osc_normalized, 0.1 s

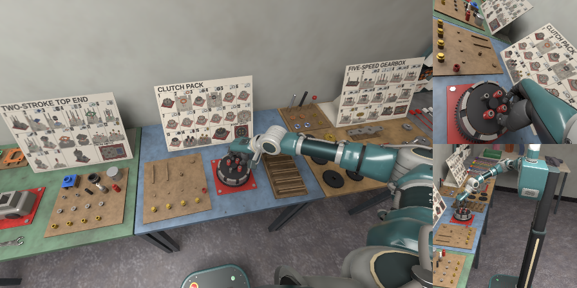R 504 -177 883, 1 0 -100, 71 70 0, 13, tips 15 27 124, 15 67 125, 6 43 74, -10 40 66, -22 39 60. Base. Head -11 53. Camera 126 -19 1527, 59 -11 -80, -19 -98 0

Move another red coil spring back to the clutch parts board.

[0.000, 0.000, 0.000, 0.000, 0.000, 0.000, 0.76, 0.000, 0.016, 0.000, 0.000, -0.012, 0.000, 0.000, 0.000, 0.000, 0.000, 0.000, 0.000, 0.000, 0.000, 0.000, 0.000, 0.000, 0.000, 0.000, 0.000]
